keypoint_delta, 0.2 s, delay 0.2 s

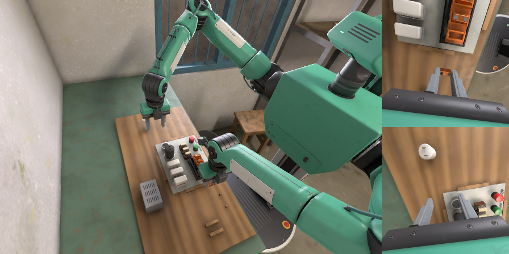R -89 606 584, -1 100 0, 92 0 39, 53. L 140 634 343, 0 100 1, 92 0 39, 23. Base. Camera 725, 8 71 70, 99 -11 0

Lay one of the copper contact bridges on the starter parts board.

R555500425501501498501501498 L521539437495500498505500502
